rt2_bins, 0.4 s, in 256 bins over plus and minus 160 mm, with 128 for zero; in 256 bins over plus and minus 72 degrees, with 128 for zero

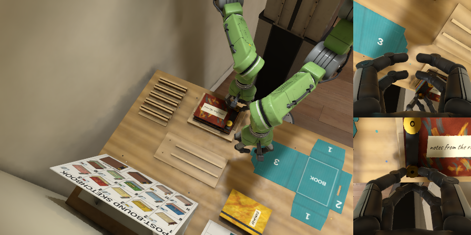R 281 23 73, 0 -1 -100, 23 -97 1, 18, tips 18 -16 146, 18 18 146, -18 5 146, -18 -7 146. L 416 166 117, 0 0 -100, 61 -79 0, 12, tips 18 14 131, 18 -14 131, -18 -14 131, -18 14 131. Base. Camera 779 252 1014, -28 -36 -89, -66 75 -9

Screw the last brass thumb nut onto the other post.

0 129 132 128 128 128 98 248 128 128 128 128 128 128 128 128 128 128 128 128 128 128 128 128 128 128 231 128 128 128 128 128 128 128 128 128 128 128 128 128 128 128
